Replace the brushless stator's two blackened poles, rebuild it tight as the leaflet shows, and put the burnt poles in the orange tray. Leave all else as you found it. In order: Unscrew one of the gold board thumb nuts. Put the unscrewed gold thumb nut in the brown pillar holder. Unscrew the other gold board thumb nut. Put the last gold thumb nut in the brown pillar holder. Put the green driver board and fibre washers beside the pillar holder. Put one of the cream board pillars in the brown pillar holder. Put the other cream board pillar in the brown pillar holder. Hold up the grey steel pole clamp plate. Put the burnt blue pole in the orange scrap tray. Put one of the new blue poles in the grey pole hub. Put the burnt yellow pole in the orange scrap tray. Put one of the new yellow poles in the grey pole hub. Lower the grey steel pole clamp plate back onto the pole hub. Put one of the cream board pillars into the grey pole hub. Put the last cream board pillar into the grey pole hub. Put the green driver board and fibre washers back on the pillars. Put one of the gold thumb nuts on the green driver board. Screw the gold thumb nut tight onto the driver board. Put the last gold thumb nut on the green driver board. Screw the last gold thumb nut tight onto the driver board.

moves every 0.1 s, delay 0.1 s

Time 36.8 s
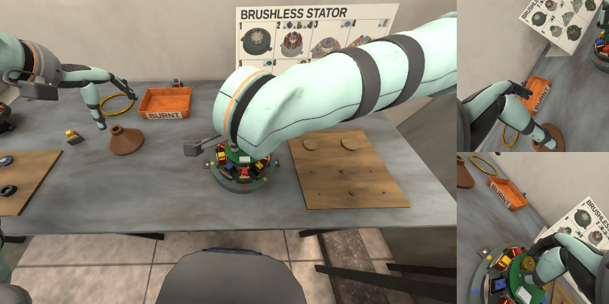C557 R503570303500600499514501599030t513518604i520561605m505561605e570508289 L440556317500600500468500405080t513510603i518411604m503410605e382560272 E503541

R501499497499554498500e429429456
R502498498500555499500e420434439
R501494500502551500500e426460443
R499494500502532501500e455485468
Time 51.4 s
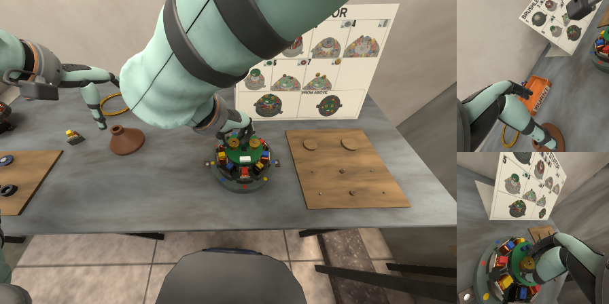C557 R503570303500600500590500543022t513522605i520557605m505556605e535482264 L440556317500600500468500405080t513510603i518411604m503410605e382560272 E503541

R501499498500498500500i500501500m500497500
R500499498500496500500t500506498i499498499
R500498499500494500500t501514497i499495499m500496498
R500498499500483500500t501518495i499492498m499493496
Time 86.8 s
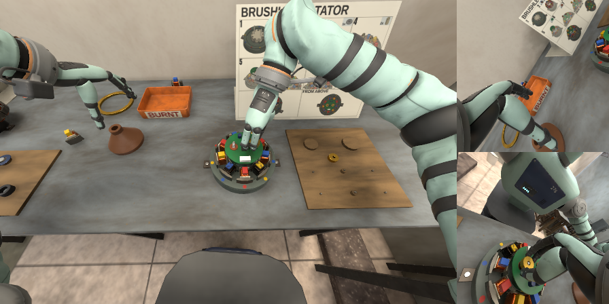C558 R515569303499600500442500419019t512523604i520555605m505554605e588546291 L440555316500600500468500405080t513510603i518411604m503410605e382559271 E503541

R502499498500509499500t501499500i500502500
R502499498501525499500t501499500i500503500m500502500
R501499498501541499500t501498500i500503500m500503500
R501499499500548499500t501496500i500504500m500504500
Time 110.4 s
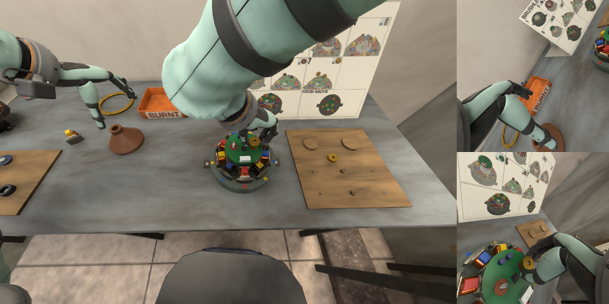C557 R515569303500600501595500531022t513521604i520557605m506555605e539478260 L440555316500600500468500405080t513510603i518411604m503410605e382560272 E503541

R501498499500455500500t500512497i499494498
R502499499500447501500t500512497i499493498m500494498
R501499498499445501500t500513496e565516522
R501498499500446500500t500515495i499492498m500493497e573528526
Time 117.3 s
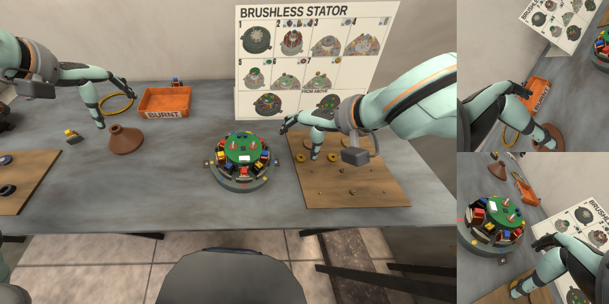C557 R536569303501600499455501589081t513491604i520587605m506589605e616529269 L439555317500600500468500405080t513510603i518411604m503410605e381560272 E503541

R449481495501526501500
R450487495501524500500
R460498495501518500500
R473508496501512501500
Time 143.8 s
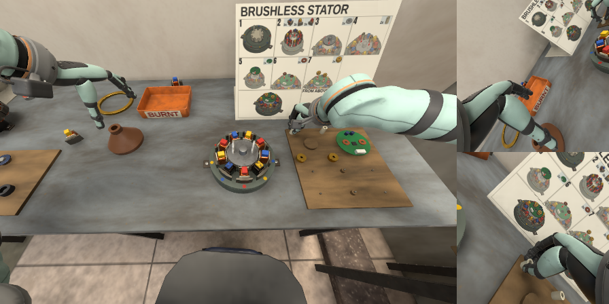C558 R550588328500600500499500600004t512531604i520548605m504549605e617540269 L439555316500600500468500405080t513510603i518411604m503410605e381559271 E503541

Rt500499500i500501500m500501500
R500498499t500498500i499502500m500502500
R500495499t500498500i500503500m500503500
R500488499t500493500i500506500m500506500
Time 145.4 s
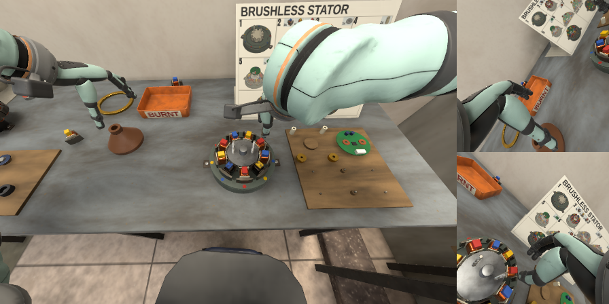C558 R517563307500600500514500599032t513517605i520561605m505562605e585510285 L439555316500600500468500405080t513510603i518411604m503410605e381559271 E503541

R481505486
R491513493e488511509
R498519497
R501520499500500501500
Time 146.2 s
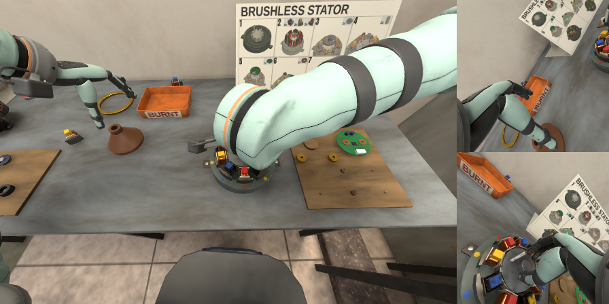C558 R509575303500600500516500599032t513517605i520561605m505562605e577516290 L439555316500600500468500405080t513510603i518411604m503410605e381559271 E503541

R501504499
hold
hold
hold
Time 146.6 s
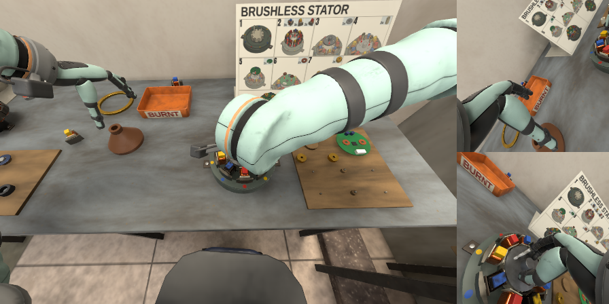C558 R509577303500600500516500599032t513517605i520561605m505562605e577517290 L439555316500600500468500405080t513510603i518411604m503410605e381559271 E503541

hold
R501499499
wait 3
Rt500506500i500495500m500495500
hold
Ri500495500
Rt500505500i499495500m500495500
Rt500504500i499495500m500495500
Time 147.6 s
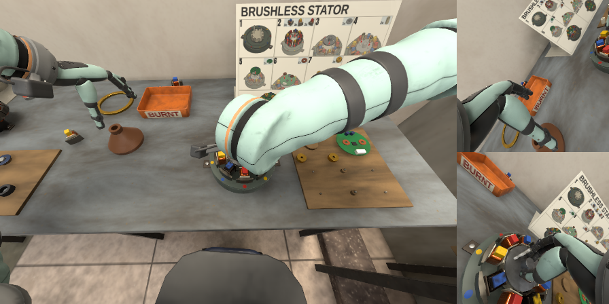C558 R509577303500600500516500599022t513522605i520557605m505557605e577517290 L439555316500600500468500405080t513510603i518411604m503410605e381559271 E503541

Rt500504500i500495500m500495500
Rt500505500i500495500m500495500
Rt500503499i500499499m500499499
Rt501509497i499496498m500496498
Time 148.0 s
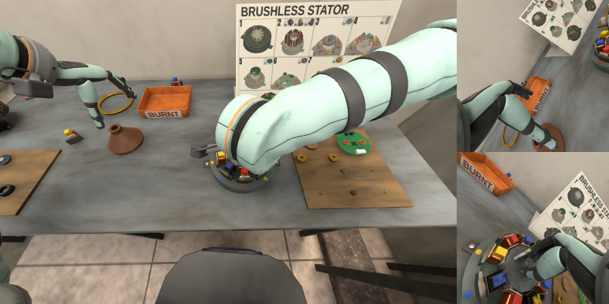C558 R509577303500600500516500599015t513526605i520552605m506553605e577517290 L439555316500600500468500405080t513510603i518411604m503410605e381559271 E503541

Rt501515495i499494498m499494497
Rt501516494i499492498m499492497
hold
Rm500492497
Ri498492497
hold
R501495499
R501490498
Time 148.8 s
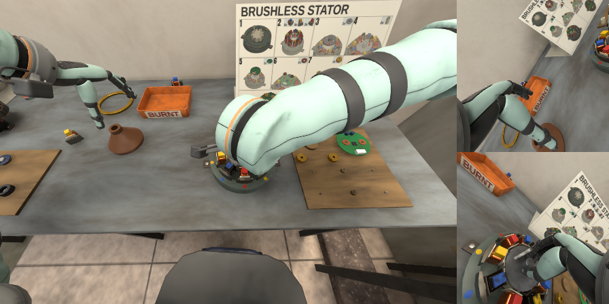C558 R509577303500600500516500599012t513527604i520551605m505552605e577516290 L439555316500600500468500405080t513510603i518411604m503410605e381559271 E503541

R501483498
R501477499
R501473499
R501473499e504489494
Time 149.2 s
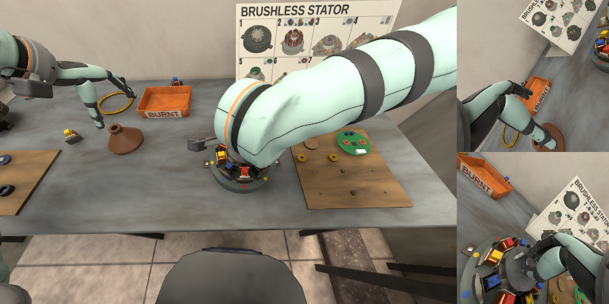C558 R509569302500600500516500599012t513527604i520551605m505552605e579510287 L439555316500600500468500405080t513510603i518411604m503410605e381559271 E503541

R505476500500499500500e509495495
R512481502500495500500
R522489505500491500500
R534498508500486500500
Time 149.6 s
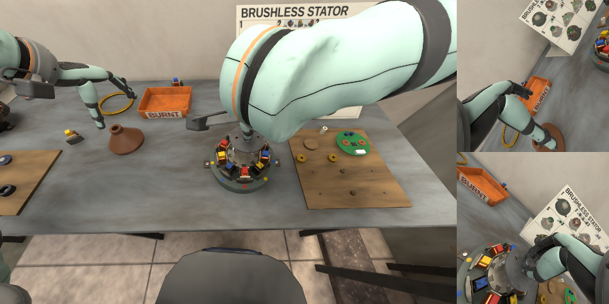C557 R513561304500600500511500599012t513527604i520551605m505552605e587511285 L440555316500600500468500405080t513510603i518411604m503410605e382560272 E503541

R542504510500482500500
R545510511500479500500
R545514511500476500500
R544516510500475500500
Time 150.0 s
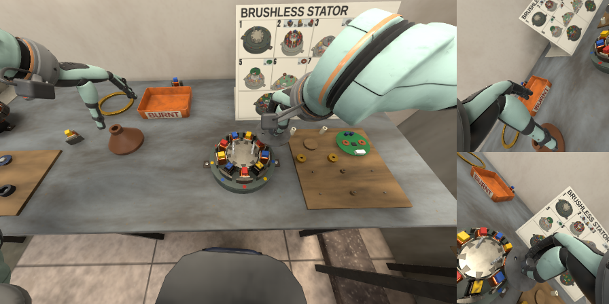C557 R528563308500600500487500599012t513527604i520551605m505552605e606524277 L439555316500600500468500405080t513510603i518411604m503410605e381560271 E503541

R543517510501475500500
R543519511501475499500
R541522510501477499500
R538524510500480500500
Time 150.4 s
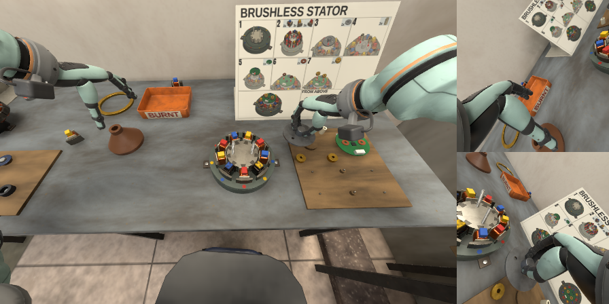C557 R547572313500600500450500587012t513527604i520551605m505552605e624537258 L439555316500600500468500405080t513510603i518411604m503410605e381560272 E503541

R530523508500484500500
R520520504501488499500
R511516501501493499500
R504510500
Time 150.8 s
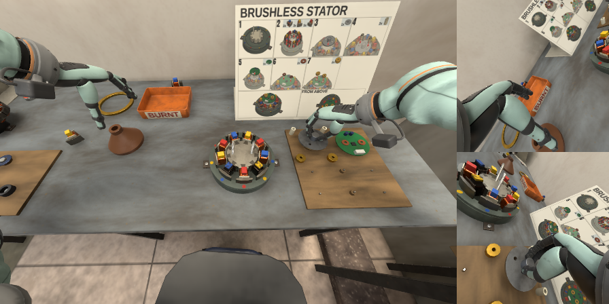C557 R561583316500600500430500572012t513527604i520551605m505552605e629541248 L439555316500600500468500405080t513510603i518411604m503410605e381560272 E503541

R500506499
R499504499
R499502499
hold
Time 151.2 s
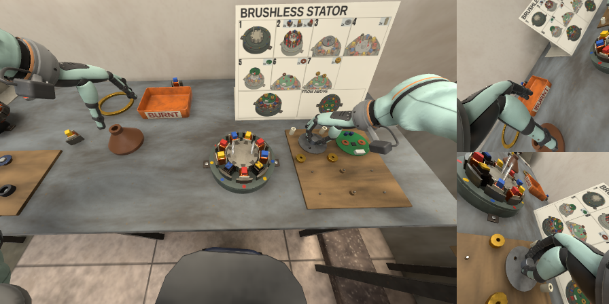C557 R562587317500600500429500570012t513527604i520551605m505552605e630543248 L439555316500600500468500405080t513510603i518411604m503410605e381560272 E503541

hold
hold
Li499500500m500506500
Li498500500m500528495
Li496500500m501547477
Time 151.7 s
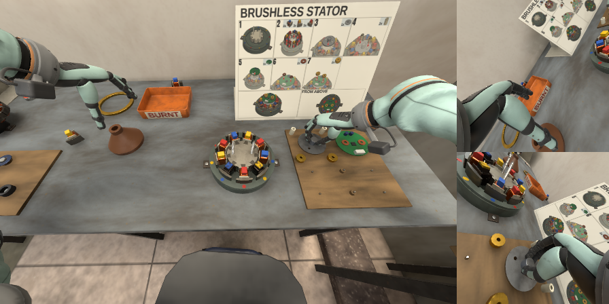C557 R562587317500600500429500570012t513527604i520551605m505552605e630543248 L439555316500600500468500405080t513510603i518411604m503411605e381560272 E503541

Li496500500m502545463
Lm502527465
hold
hold
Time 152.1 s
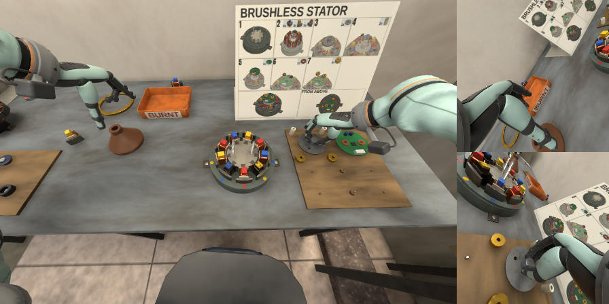C557 R562587317500600500429500570012t513527604i520551605m505552605e630543248 L439555316500600500468500405061t513510603i513412604m505462569e381560272 E503541

Lm500501495
L500499499500501500500t500498501i500503501
L505499497500503500500t500492501i500508501m500500497
L511500494500506500500t500489501i500512501
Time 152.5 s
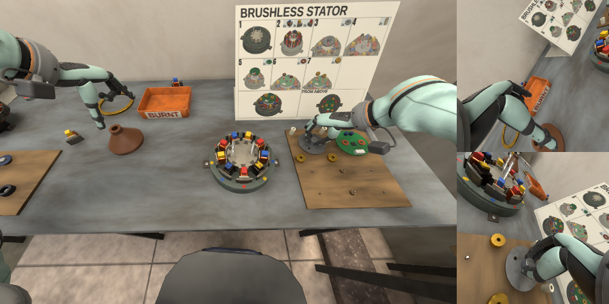C557 R562587317500600500429500570012t513527604i520551605m505552605e630543248 L440555316500600500467500406058t513510603i513414605m505464563e382560272 E503541

L521502491500514500500t500488501i500511500
L530504488500522500500e519517518
L535505485500528500500t500493499i500506499e525522521
L537506485500532499500t500497498i500510499e529523521
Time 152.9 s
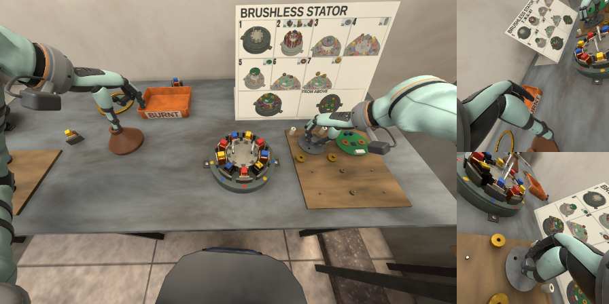C557 R562587317500600500429500570012t513527604i520551605m505552605e630543248 L448557313499600500449499414040t513497606i513426606m505464562e386563276 E503541

L536506485500534499500t500493499i500512500e532522520
L534506485500534500500t500490500i500511500e533520518
L533506486500534500500t500489500i500505500
L532506487500534499500t500493500i500501500e528511514
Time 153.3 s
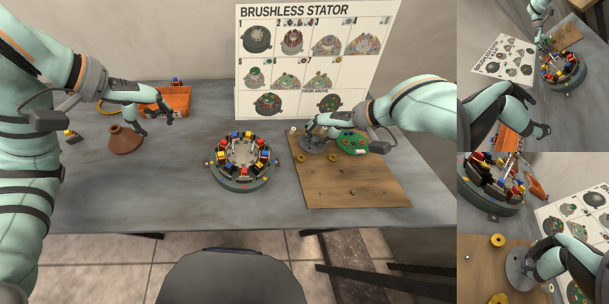C557 R562587317500600500429500570012t513527604i520551605m505552605e630543248 L466560306499600500410499456025t513489605i513439605m505464562e402573286 E503541

L532506487500534499500t500489498i501513497m500500499e529509513
L532507486500534500500t499500500i500501500m500500501e529506513
L533507486500534500500t500499500i499500500m500500501e530503512
L534509486499534499500t501483496i501514496m500500499e533504512
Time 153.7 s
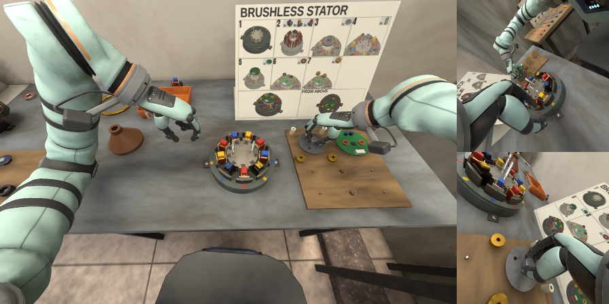C557 R562587317500600500429500570012t513527604i520551605m505552605e630543248 L481564300499600501400499507014t513481604i514445604m505464562e415575292 E503541

L535511485500533499500t500499500i499498500m500499500e534503511
L535513485500531499500t501491498i501507498m500500499e535503509
L529514487500525499500t499508502i499490502m500500501e529503505
L521515490500518499500e519505501
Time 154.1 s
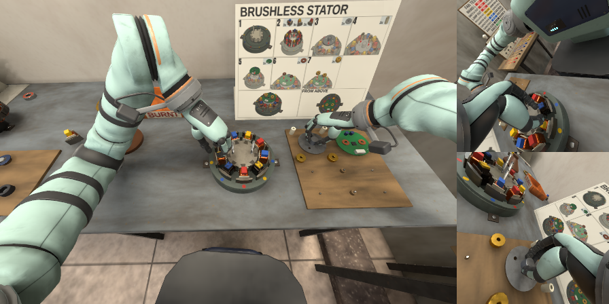C558 R562587317500600500429500570012t513527604i520551605m505552605e629543248 L496570294500600500416500554006t513475603i513448604m505463562e429575296 E503541

L510514495500509500500
L501512498
L498510499501500499500
L499506499
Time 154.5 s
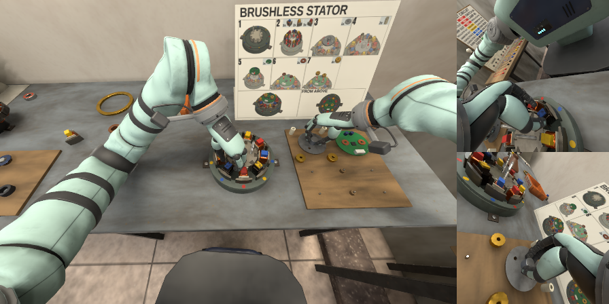C557 R562587317500600500429500570012t513527604i520551605m505552605e629543248 L500576292500600500423500564015t512480605i513442605m505463563e431579295 E503541

L499503499500500500500
hold
hold
hold
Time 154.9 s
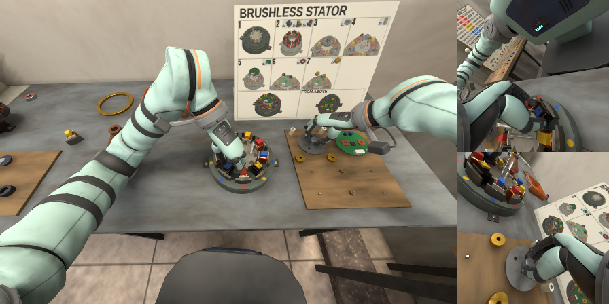C557 R561587317500600500429500570012t513527604i520551605m505552605e629543248 L500578293500600500423500564015t512481605i513442605m505463563e430580294 E503541

hold
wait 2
L497498498
L496498497
hold
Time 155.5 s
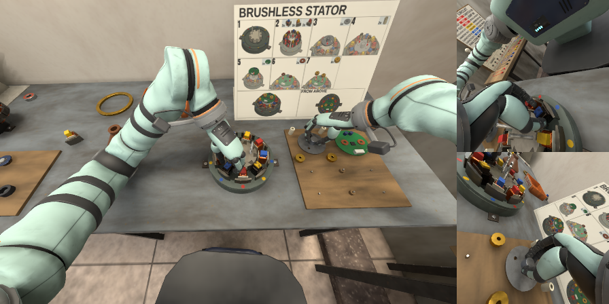C557 R561587317500600500429499570012t513527604i520551605m505552605e628543248 L500578292500600500423500564015t512481605i513442605m505463563e430580294 E503541

Rt502514496i498491497m500492496
hold
hold
Lt501495500i500502500
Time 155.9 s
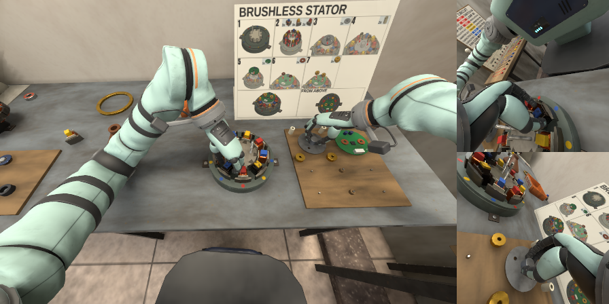C557 R561587317500600501429500570012t513526604i519551605m505552605e629543248 L499577292500600500423500564015t512481605i513442605m505463563e429580295 E503541

Lt501493500i500504500
hold
Lt500495500i500504500
Lt500495500i500504500
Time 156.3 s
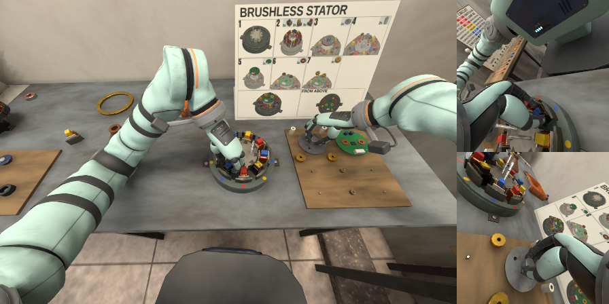C557 R561587317500600500429500570012t513526604i519551605m505552604e629543248 L500578292500600500423500564007t513474605i513445605m505463563e430580295 E503541

Lt499495500i500504500
Lt499495500i500504500
R499498499500499500500 Lt500500499i501504500
Lt500499499i500502500
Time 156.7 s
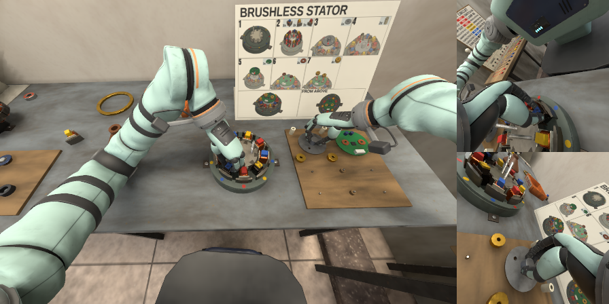C557 R562587317500600500429500570012t513526604i519551605m505552604e629543248 L500578292500600500423500564002t513471605i513449605m505463563e430580294 E503541

R499498499500500500500 Lt501493498i501505499m500500499
Lt501487496i501509496m500500497
Lt501484495i502512495
Lm500500497
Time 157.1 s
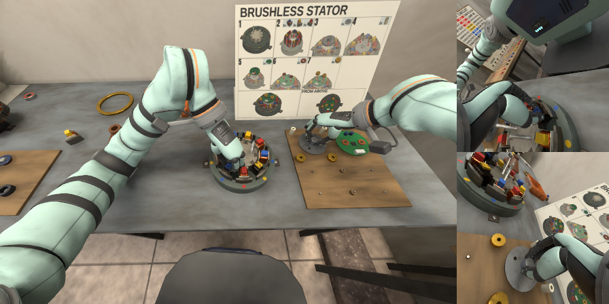C557 R562587317500600500429500570013t513526604i519551605m505552604e629543248 L500578292500600500423500564001t513470604i513450605m505463561e430580294 E503541

Li502512496m500500497
hold
Lm500500497
hold
L499498499
Rt501516495i499493498 L499494499m500500498
L499489499
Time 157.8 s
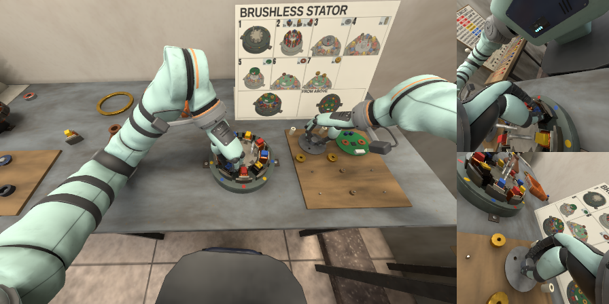C557 R562587317500600500429500570012t513526604i519551605m505552604e629543248 L500578292500600500423500564001t513470604i513450605m505463556e430580294 E503541

L499483498
L499478498m500500498
L499477499e503485507
L498476500499499499500
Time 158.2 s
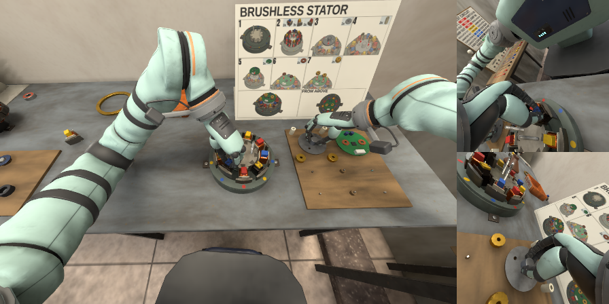C557 R562587316500600500429500570012t513527604i520551605m505552605e629543248 L500570292500600500423500564000t513469604i513450605m505463554e431572298 E503541

L494473505499494499500
L488471512500489500500
R499498499 L478475522500485500500
L470480531500481500500e473487497
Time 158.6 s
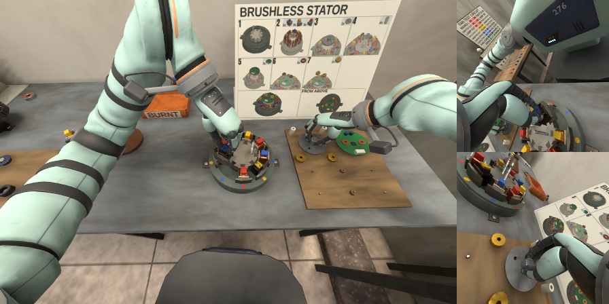C558 R561587316500600500429500570012t513527604i520551605m505552605e629543248 L496558296500600500416500554000t513469604i513450605m505463553e424563300 E503541

L467486535501478500500e472493494
L466492536501476500500e472496491
L465495536501475500500e474499490
L465497536501473500500e477501490
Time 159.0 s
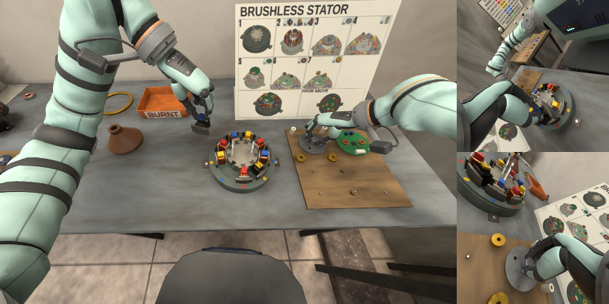C558 R562587316500600500429500570012t513527604i520551605m505552605e630543248 L482553312501600500403501523000t513469604i513450605m505463553e412560296 E503541

L465500536500472501500e481503490
L465502537500472501500
Ri499491497m500493497 L465503537501472500500
L466504536502472501500
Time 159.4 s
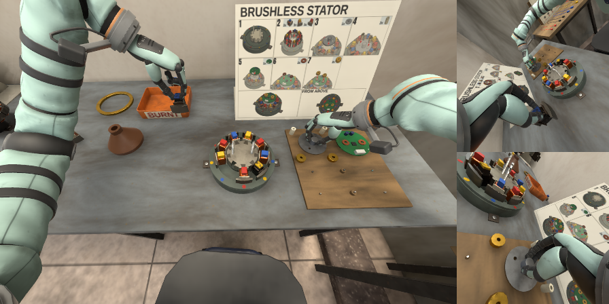C558 R562587316500600500429500570012t513527604i520551605m505552605e630543248 L469554327501600500401501486000t513469604i513450605m505463553e406560293 E503541

L466506536501472501500
L466507536501473500500e499508497
L466508536501475501500
L467509536501476501500
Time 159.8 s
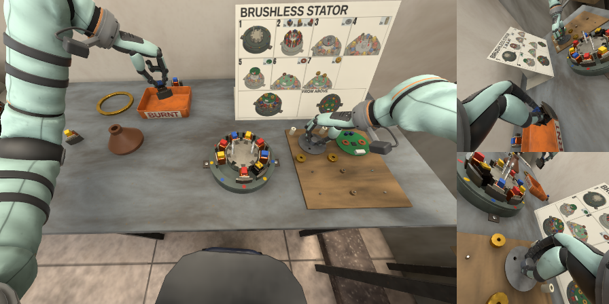C557 R562587316500600500429500570012t513527604i520551605m505552605e630543248 L452557346501600500418501443000t513469604i513450605m505463553e402562290 E503541

L467512535501478501500
L469514533502480501500
L476514525502485501500
L484515516501490501500e508510502
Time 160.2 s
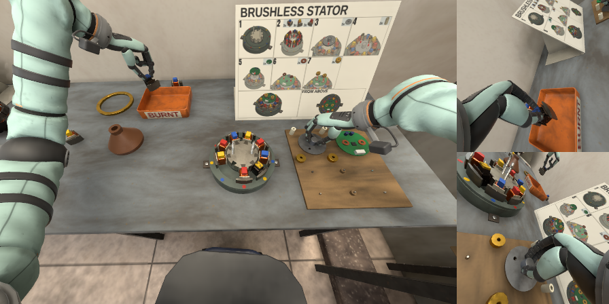C557 R562587316500600500429500570012t513527604i520551605m505552605e630543248 L439563361500600501439501420000t513469604i513450605m505463553e403564290 E503541

L492518508501494501500
L499520502
L500517499
L500511498
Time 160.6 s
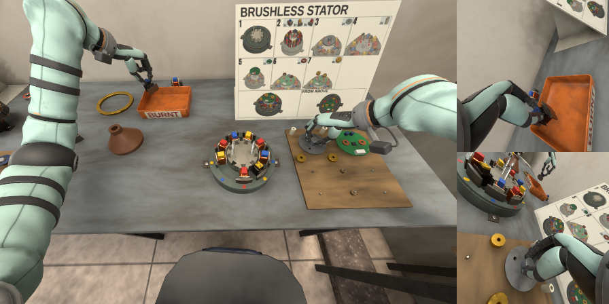C558 R562587316500600500429500570012t513527604i520551605m505552605e630543247 L436571365500600501445501416000t513469604i513450605m505463553e404570289 E503541

L500505498
hold
hold
hold
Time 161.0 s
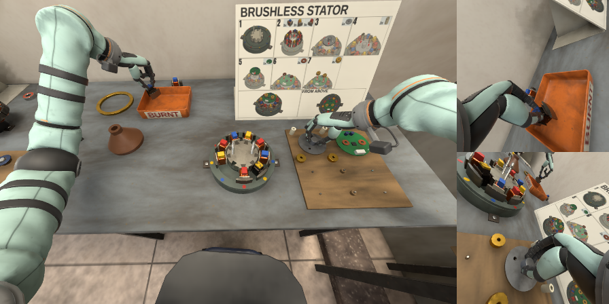C558 R562587316500600500429500570012t513527604i520551605m505552605e630543248 L435573365499600501445501416000t513469604i513450605m505463553e404571288 E503541

hold
Lt502487496i502513495m500499499
L500499498
hold
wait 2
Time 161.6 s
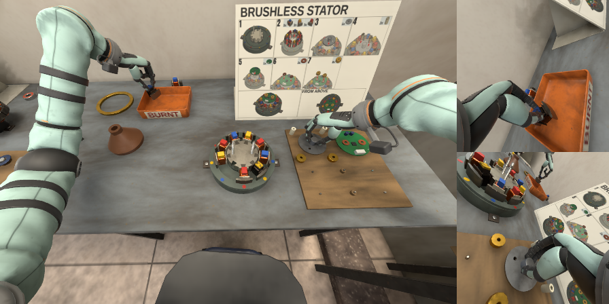C558 R562587316500600500429500570012t513527604i520551605m505552605e630543248 L436574364499600501445501416001t513470605i513450605m505462552e404571288 E503541

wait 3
L500502499
L501508499
L501513499
L500516500
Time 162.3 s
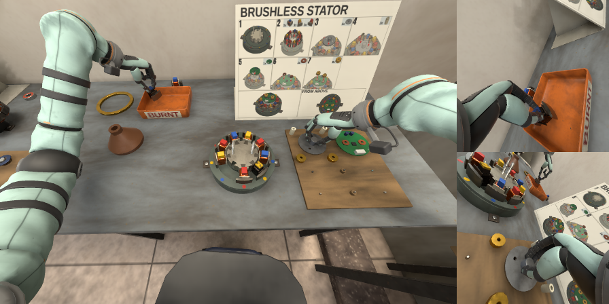C558 R562587316500600500429500570012t513527604i520551605m505552605e630543248 L436577365499600501445501416001t513470605i513450605m505462552e404573287 E503541

L500515500
L501511499
L501507499
L500503499
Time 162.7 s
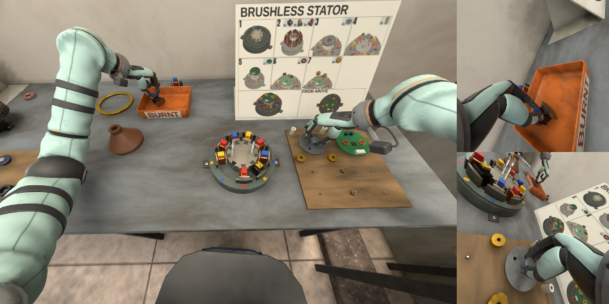C558 R562587316500600500429500570012t513527604i520551605m505552605e630543248 L436583365499600501445501416001t513470605i513450605m505462552e404577286 E503541

hold
hold
hold
Rt502516495i498491497m500494498 Le491490499
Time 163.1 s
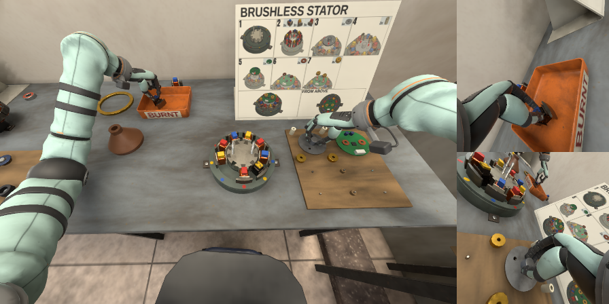C558 R562587316500600500429500570012t513527604i520551605m505552605e630543248 L436584365499600501445501416001t513470605i513450605m505462552e404577286 E503541

Le478477496
Le475470495
Le478468496
Le482467497
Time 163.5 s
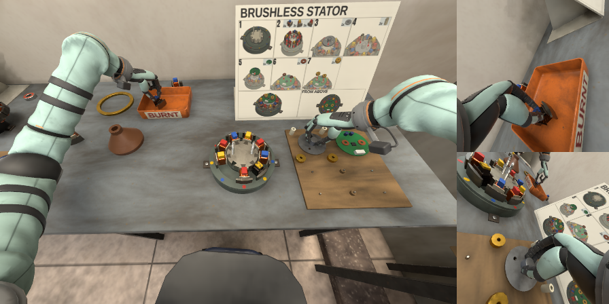C557 R562587317500600500429500570012t513527604i520551605m506552605e630543248 L436584365499600501445501416001t513470605i513450605m505462552e394565283 E503541

Le485467497
L500498499e489467498
Le493468499
Le496470499
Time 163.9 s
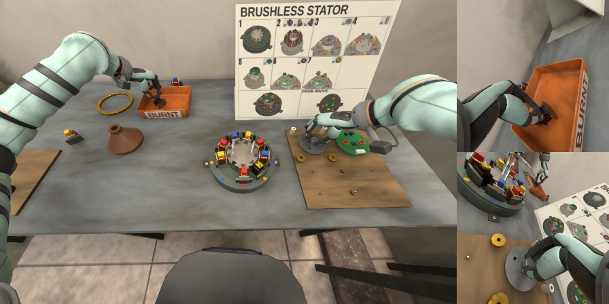C558 R562587316500600500429500570012t513527604i520551605m506552605e630543248 L436584365499600501445501416001t513470605i513450605m505462552e389554282 E503541

L499498498
Le501494502
hold
hold
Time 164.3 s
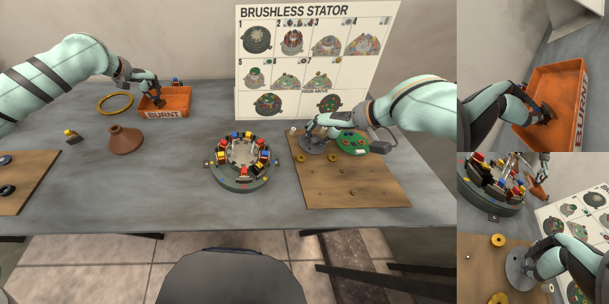C557 R562587316500600500429500570012t513527604i520551605m506552605e630543248 L436584365499600501445501416001t513470605i513450605m505462552e387545281 E503541

Lt502488496i502511496
Lt501494498i501505498
Lt500501500i500499500
hold
L500498499t500502500i500499500
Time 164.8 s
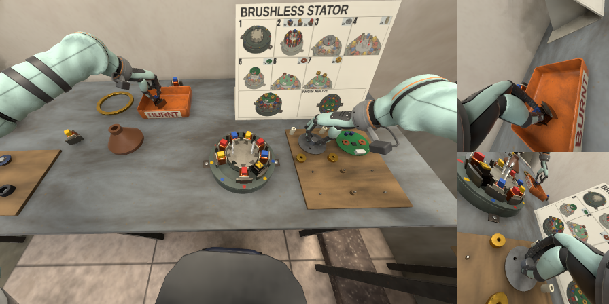C558 R562587316500600500429500570012t513527604i520551605m506553605e630543248 L436584365499600501445501416003t513471605i513448605m505462552e387545281 E503541

Rt503515494 L500496499t500502500i500498500
L500490499t500504500i500496500
L499483499t500509500i500492500m500501504
L499475499i500494500
L501470500500499500500m500500505
